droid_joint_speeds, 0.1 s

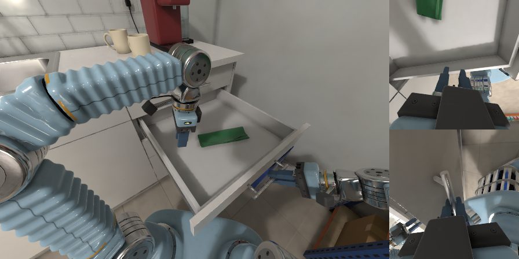R joints 18 -21 -11 138 34 64 -11, 309 -223 656, 31 73 -61, -45 -45 -77, 12. L joints -30 3 13 99 -18 100 -22, 319 102 781, -6 13 -99, -91 -41 0, 26. Torso joints 184. Camera 52 13 1092, 71 12 -69, 17 -99 0

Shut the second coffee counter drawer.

[-0.08, 0.09, 0.15, -0.01, 0.12, -0.16, 0.09, 1.00, 0.00, 0.00, 0.00, 0.00, 0.00, 0.00, 0.00, 0.72, -0.001]
